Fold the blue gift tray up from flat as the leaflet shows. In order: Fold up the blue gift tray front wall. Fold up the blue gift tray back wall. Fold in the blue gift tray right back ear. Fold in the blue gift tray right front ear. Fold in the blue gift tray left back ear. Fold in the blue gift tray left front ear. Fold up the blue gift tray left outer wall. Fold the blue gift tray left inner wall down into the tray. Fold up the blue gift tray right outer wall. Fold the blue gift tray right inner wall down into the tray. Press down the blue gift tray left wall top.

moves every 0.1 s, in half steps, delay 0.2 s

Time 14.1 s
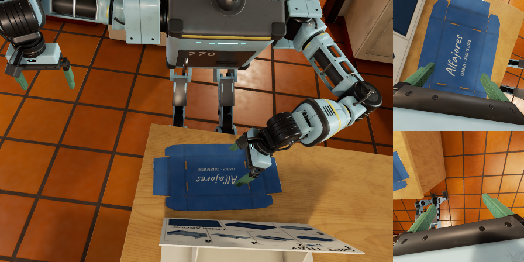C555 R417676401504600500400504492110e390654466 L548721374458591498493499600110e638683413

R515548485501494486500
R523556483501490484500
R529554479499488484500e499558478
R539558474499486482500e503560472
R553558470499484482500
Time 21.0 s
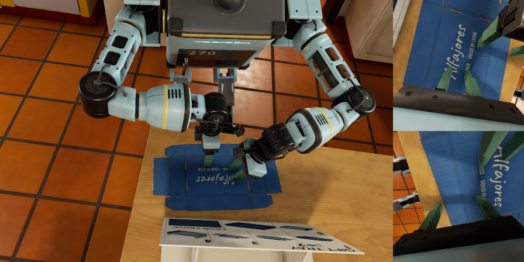C555 R528734392500600497508497400080e451673395 L548733374458591497493500600030e637690415

R500506498
hold
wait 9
R500502496
R500502494
R500502492
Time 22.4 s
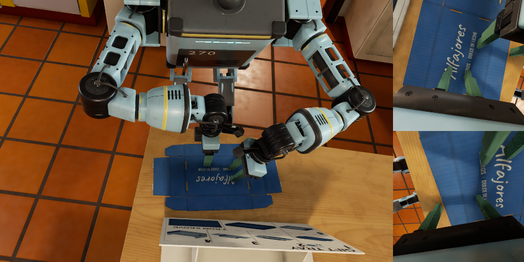C555 R528735392500600497508497400080e451673395 L548733374458591497493500600030e637690415

R500502492
R500502490
hold
R500502494
hold
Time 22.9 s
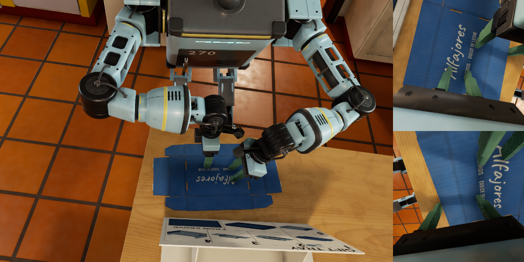C555 R528735391500600497508497400080e451673395 L548733374458591497493500600030e637690415

R500504494
hold
R500502496
hold
L500518500
hold
hold
R500502494
hold
hold
R500502492
R500502494
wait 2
R500500494
R500498494
R500496494
R500492494
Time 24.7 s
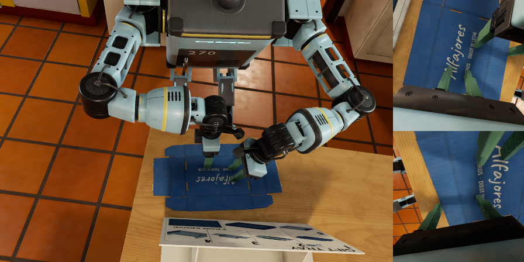C555 R528735391500600497508497400081e451674395 L548733374458590497493500600030e637690415

R500490494
R500490494
R500492496
R500490496
R500490494
